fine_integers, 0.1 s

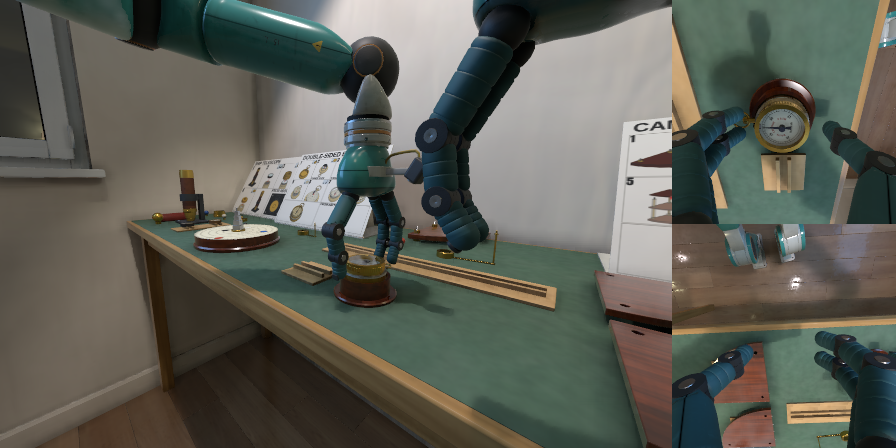R 319 26 133, 0 0 -100, 15 99 0, 63, tips 0 -41 145, 12 39 146, -12 39 147. L 465 200 50, 0 0 -100, -98 22 0, 80, tips 0 49 146, 12 -49 147, -12 -48 147. Base. Camera 169 51 154, 82 54 -17, 55 -83 0
31917,2600,13303,-2432,-31313,-11,6258,0,-4050,14537,1151,3894,14631,-1152,3942,14661,46521,19958,5037,19621,-24518,-9,7987,0,4885,14571,1152,-4850,14682,-1151,-4774,14685,0,0,0

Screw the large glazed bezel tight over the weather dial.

31915,2600,13303,-2432,-31313,-11,6339,0,-4102,14533,1152,3978,14630,-1151,3968,14664,46521,19957,6437,19622,-24519,-2,8054,0,4928,14568,1152,-4791,14689,-1151,-4828,14682,0,-1,0
